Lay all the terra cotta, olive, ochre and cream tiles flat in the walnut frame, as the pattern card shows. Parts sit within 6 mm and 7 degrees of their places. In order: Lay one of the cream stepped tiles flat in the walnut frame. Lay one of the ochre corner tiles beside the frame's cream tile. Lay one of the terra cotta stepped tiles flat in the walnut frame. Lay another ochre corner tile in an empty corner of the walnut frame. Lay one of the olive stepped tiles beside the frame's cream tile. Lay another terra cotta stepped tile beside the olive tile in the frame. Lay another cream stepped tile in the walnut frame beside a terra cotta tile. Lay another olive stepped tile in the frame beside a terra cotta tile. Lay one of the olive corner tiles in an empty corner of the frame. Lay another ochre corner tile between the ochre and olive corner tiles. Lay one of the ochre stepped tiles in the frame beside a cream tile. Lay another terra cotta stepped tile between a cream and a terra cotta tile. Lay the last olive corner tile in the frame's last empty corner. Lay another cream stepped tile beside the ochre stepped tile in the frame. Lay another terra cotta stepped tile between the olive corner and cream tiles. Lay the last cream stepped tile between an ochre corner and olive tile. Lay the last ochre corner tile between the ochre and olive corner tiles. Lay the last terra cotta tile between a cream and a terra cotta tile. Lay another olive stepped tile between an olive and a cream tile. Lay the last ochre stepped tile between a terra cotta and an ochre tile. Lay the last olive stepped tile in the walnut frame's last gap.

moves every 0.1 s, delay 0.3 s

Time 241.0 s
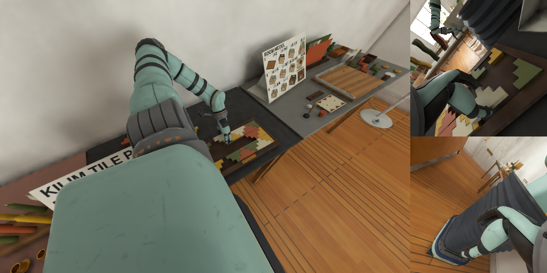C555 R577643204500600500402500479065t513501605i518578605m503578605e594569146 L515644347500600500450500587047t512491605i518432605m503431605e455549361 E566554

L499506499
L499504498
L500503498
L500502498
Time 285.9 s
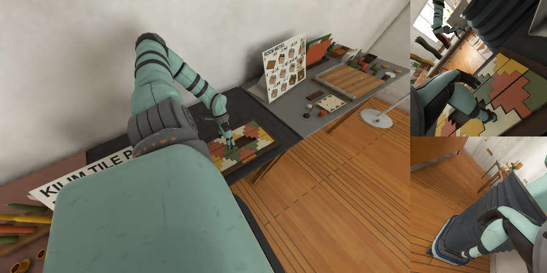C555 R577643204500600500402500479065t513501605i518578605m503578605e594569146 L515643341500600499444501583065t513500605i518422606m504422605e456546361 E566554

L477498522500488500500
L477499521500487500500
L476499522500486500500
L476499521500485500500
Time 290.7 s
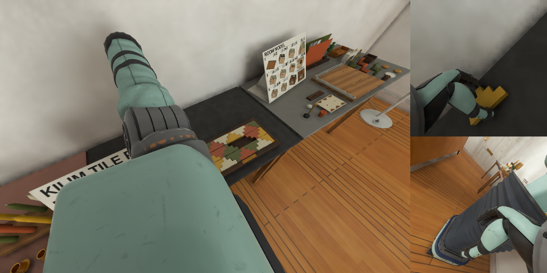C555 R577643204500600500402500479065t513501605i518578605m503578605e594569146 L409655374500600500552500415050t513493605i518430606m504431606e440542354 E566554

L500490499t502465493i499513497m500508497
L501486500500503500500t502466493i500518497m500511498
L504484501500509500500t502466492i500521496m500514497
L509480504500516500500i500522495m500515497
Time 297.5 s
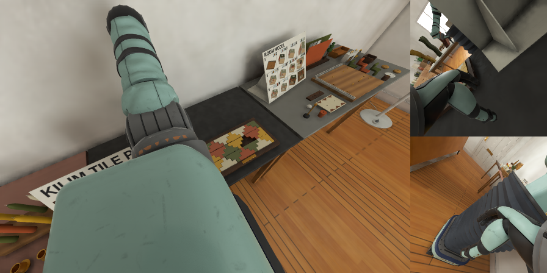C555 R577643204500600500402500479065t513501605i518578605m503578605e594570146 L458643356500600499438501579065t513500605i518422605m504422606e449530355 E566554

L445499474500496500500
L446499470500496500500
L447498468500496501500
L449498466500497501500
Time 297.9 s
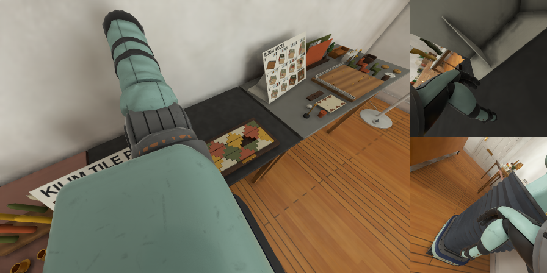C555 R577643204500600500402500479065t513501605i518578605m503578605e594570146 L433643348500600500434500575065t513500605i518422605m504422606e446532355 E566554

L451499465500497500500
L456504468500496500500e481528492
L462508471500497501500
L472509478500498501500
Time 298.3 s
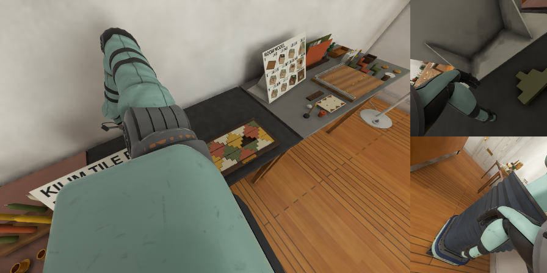C555 R577643204500600500402500479065t513501605i518578605m503578605e594570146 L411643334500600500429501571065t513500605i518422605m504422606e440540353 E566554

L482507485
L491503492
hold
hold
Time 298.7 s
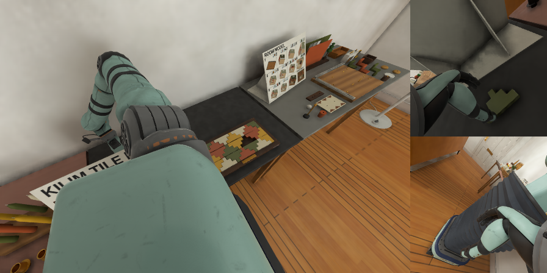C555 R577643204500600500402501479065t513501605i518578605m503578605e594570147 L396647323501600499426501567065t513500605i518422605m504422606e432551349 E566554

L501499500
L501501500
L501508500501500500500
L501515500
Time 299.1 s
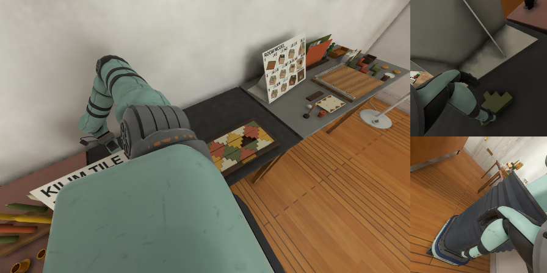C555 R577643204500600500402500479065t513501605i518578605m503578605e594570146 L394647322500600500426500568065t513500605i518422605m504422606e430553348 E566554

L501516500
L501512499t500499500i500502500m500502500
L500506499t500493500i500508500m500508500
L500502499t500489500i500511500m500512500
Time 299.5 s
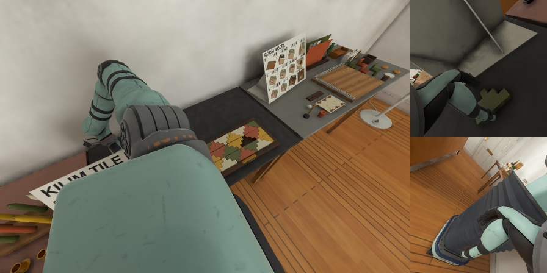C555 R577643204500600500402501479065t513501605i518578605m503578605e594570147 L395652322500600500426500568065t513500605i518422605m504422606e429556347 E566554

L500501499t500489500i500511500m500512500
Lt500490500i500511500m500512500
Lt500496500i500503500m500502499
L500497500t501482498i499510499m500505498
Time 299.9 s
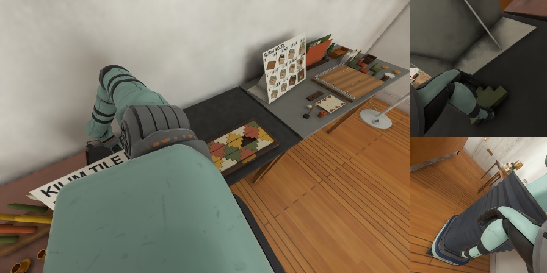C555 R577643204500600500402501479065t513501605i518578605m503578605e594570146 L395656322500600500426500568051t513493605i518430606m504430606e429559346 E566554

L500493500t502469494i499517497m500508497
L500488500t502466492i499519496m500510497
L501484501500503500500t502466491i500522495m500513497
L504480505500507500500
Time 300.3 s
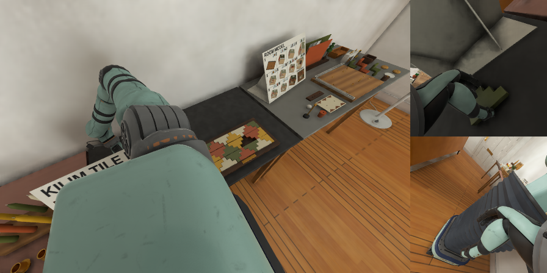C555 R577643204500600500402500479065t513501605i518578605m503578605e594570147 L395655322500600500426500568048t513493605i518432606m504432605e429559346 E566554

L509476512500511500500
L515475519500515500500i499522495
L525483529499519500500
L533493537499522500500
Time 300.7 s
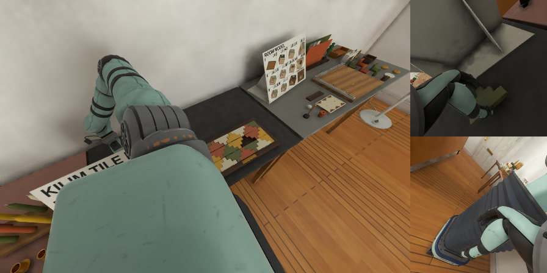C555 R577643204501600500402501479065t513501605i518578605m503578605e594570147 L396648324500600501431499573047t513491605i518432606m503432605e431553348 E566554

L538498539499523500500
L540499537500523500500
L542499535500524500500
L543498533500525499500
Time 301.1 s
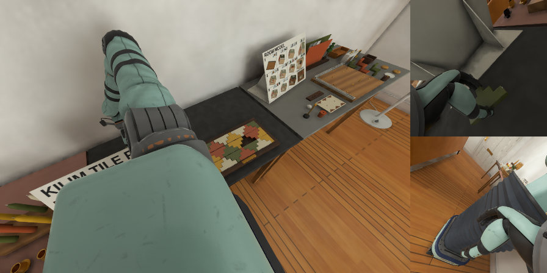C555 R577643204501600500402501479065t513501605i518578605m503578605e594570146 L407643338500600500456500590047t513491604i518432606m503432605e440541353 E566554

L544498532500525499500
L545499529500525500500
L546499528500526500500
L547498526500527500500
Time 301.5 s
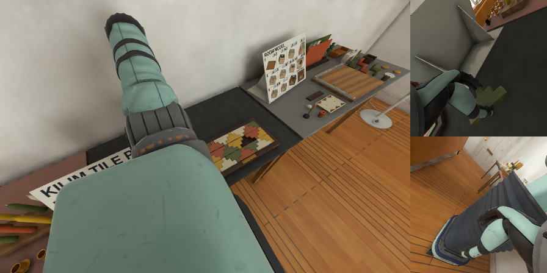C555 R577643204500600500402500479065t513501605i518578605m503578605e594570146 L426643353500600500492500600047t513491604i518432606m503432605e446533355 E566554

L548498524500528500500
L549499521501528500500
L550499519501528500500
L551498516500529500500
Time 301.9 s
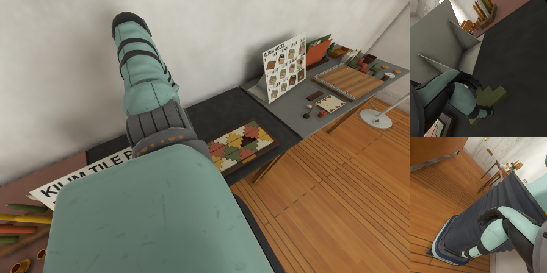C555 R577643204500600500402500479065t513501605i518578605m503578605e594570146 L447643366500600499532501595047t513491604i518432606m503432605e449534356 E566554

L552498513500530500500
L553499510501531500500
L553499505501532500500e528519509
L554499501500532500500
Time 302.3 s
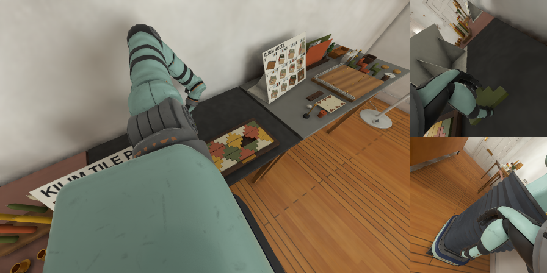C555 R577643204500600500402500479065t513501605i518578605m503578605e594570146 L469643374500600499569500572047t513491604i518432606m503432605e454541359 E566554

L554499497500532500500
L553499493501533500500
L552499488501534500500
L551499483500534500500
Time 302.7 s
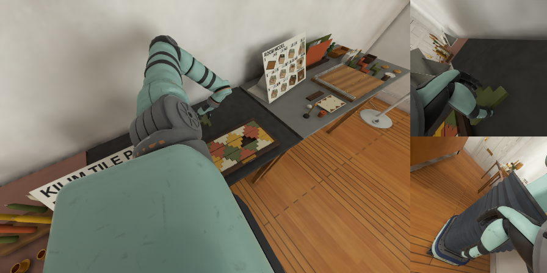C555 R577643204500600500402500479065t513501605i518578605m503578605e594570146 L493643377500600499595500532047t513492604i518432606m503432605e465549363 E566554

L550499478500534500500
L548498475500535500500
L546498471500536499500
L543499467500535499500
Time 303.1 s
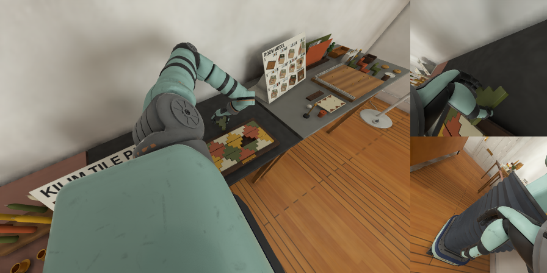C555 R577643204500600500402500479065t513501605i518578605m503578605e594570146 L516643372500600500598500481047t513492604i518432606m503432605e479555364 E566554

L537501467500533500500
L531503469500530500500e536498491
L522502476500523499500e530492492
L514501483500515499500e522492493
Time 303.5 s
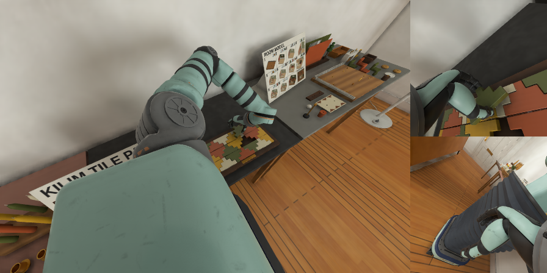C555 R577643204500600500402500479065t513501605i518578605m503578605e593570146 L536643359500600500574500433047t513492604i518432606m503432605e495557363 E566554

L506500491500508500500
L501499497
hold
hold
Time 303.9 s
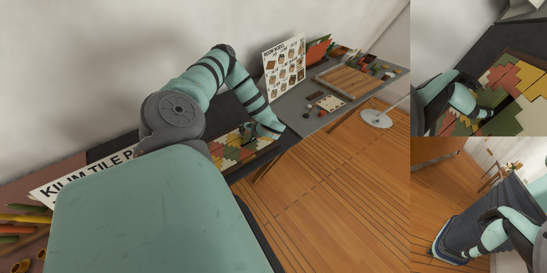C555 R577643204500600500402500479065t513501605i518578605m503578605e593570146 L545645350500600501550500413047t513492604i518432606m503432605e507555360 E566554

hold
hold
L498503499
L497507498e505503498
L498506499e506501498
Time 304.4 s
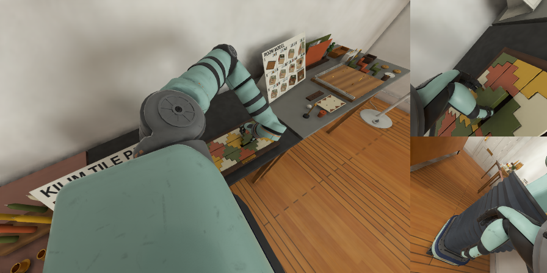C555 R577643204500600500402500479065t513501605i518578605m503578605e593570146 L545645350500600500549500413047t513492604i518432606m503432605e509555359 E566554

L499503500e505500498
L499501499
L499500499
L499500500
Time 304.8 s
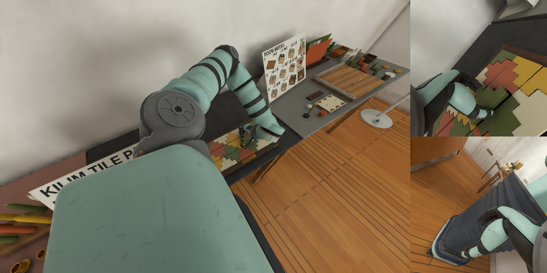C555 R577643204500600500402500479065t513501605i518578605m503578605e593569146 L544647349500600500549500413047t513492604i518432606m503432605e510555359 E566554

L499500500t501474495i499517497m501510498
Lt500491500i500506500m500503500
L499500500t500501500i500499500m500499500
L499499500t500501500i500498500m500499500
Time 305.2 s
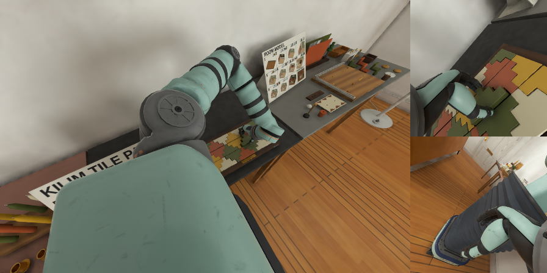C555 R577643204500600500402500479065t513501605i518578605m503578605e593569146 L544648349500600500550500413047t513492604i518432606m503432605e511555358 E566554

L499497500t500501500i500498500m500498500
L499491500t500501500i500498500m500497500
L498485500t500505500i500495500m500494500
L495485506500499500500t500508500i500491500m500491500
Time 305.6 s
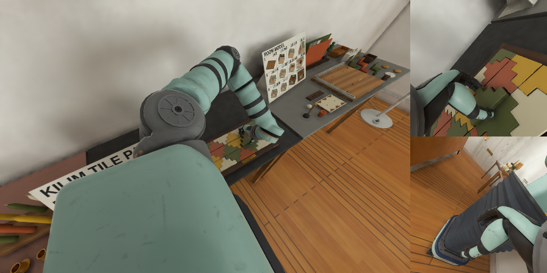C555 R577643204500600500402500479065t513501605i518578605m503578605e593569146 L544648350500600500550501413051t513494605i518431606m503431605e511556358 E566554

L490486513500496500500t500505500i500493500m500494500
L483483522500492500500
L478478531500490500500t500499500
L474473537500488500500
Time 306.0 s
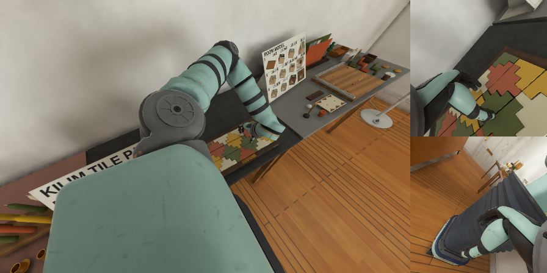C555 R577643204500600500402500479065t513501605i518578605m503578605e593569146 L543644351500600500550500413060t513498605i518426606m503425605e509552359 E566554

L472470540500486500500
L473472538500487500500
L476475533500489500500
L481481524500492501500
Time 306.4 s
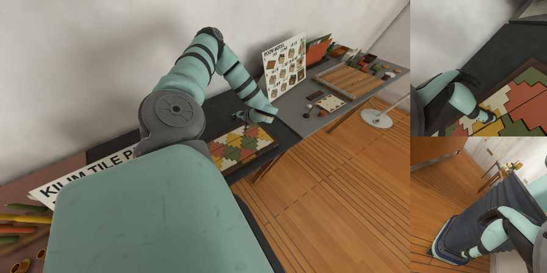C555 R577643204500600500402500479065t513501605i518578605m503578605e593569146 L535635363500600500562500422065t512500605i518422606m503422605e496544363 E566554

L487487516501494501500
L494492508
L498496502500499500500
hold
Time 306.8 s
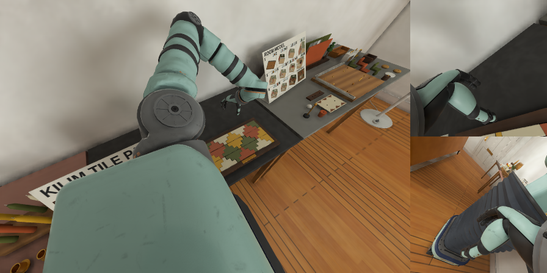C555 R577643204500600500402500479065t513501605i518578605m503578605e594569146 L525625378500600499574499433065t512500605i518422606m503422605e483537364 E566554

hold
hold
hold
hold
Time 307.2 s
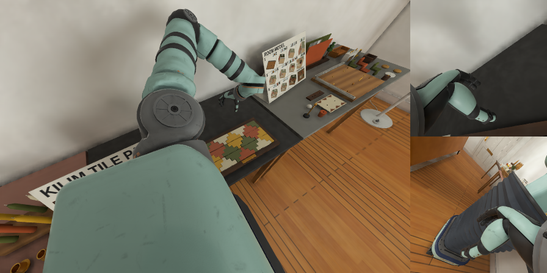C555 R577643204500600500402500479065t513501605i518578605m503578605e594569146 L523623380500600500576500435065t512500605i518422606m503422605e481536364 E566554

hold
hold
hold
hold
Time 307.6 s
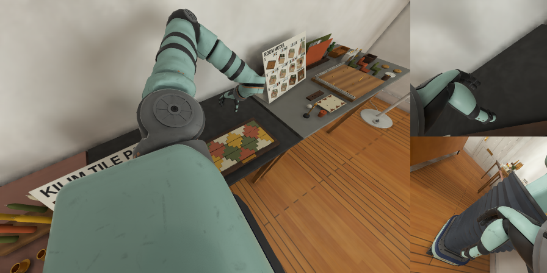C555 R577643204500600500402500479065t513501605i518578605m503578605e594569146 L523623380500600500576500435065t512500605i518422606m503422605e481536364 E566554

hold
hold
hold
hold
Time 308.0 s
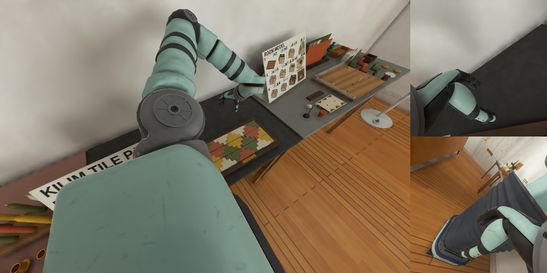C555 R577643204500600500402500479065t513501605i518578605m503578605e594569146 L523623380500600500576500435065t512500605i518422606m503422605e481536364 E566554

done
